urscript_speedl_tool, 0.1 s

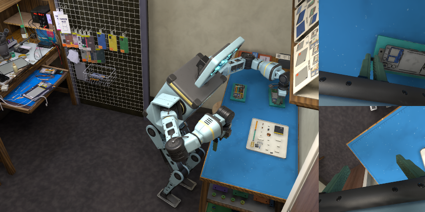R 338 1273 1188, 0 100 0, 61 0 79, 110. L 846 1417 1718, -1 100 0, 25 0 97, 8. Base. Camera 2329, 0 65 76, 100 0 0

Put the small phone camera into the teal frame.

speedl(in_tool([0.000, 0.000, 0.000, 0.00, 0.00, 0.00]), a=5) # right
rq_move(0) # right
speedl(in_tool([-0.076, 0.201, 0.011, -0.01, 0.01, -0.03]), a=5) # left
rq_move(242) # left
set_base([0.000, 0.000, 0.00])
